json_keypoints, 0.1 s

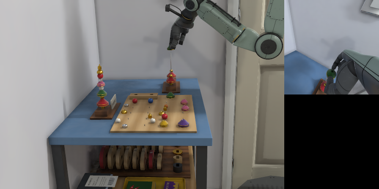R 552 -127 933, 30 8 -95, 25 -97 0, 16, tips 23 31 129, 23 80 131, 8 53 81, -13 50 72. Base. Camera 276 1308 1155, 27 -92 -29, -96 -27 -4
{"arm": {"points": [515.9, -136.6, 1047.1, 547.6, -109.7, 933.1, 556.7, -144.5, 933.1], "thumb": [22.6, 31.1, 129.1], "index": [23.0, 79.6, 130.8], "middle": [8.3, 52.6, 81.1], "ring": [-13.3, 50.1, 71.8]}, "base": [0.0, 0.0, 0.000]}

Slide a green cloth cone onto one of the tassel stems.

{"arm": {"points": [515.9, -136.7, 1030.1, 547.8, -110.9, 916.1, 556.3, -143.2, 916.1], "thumb": [22.4, 32.1, 128.2], "index": [23.2, 76.5, 129.7], "middle": [8.3, 52.5, 81.2], "ring": [-13.3, 50.0, 71.6]}, "base": [0.1, 0.0, 0.000]}
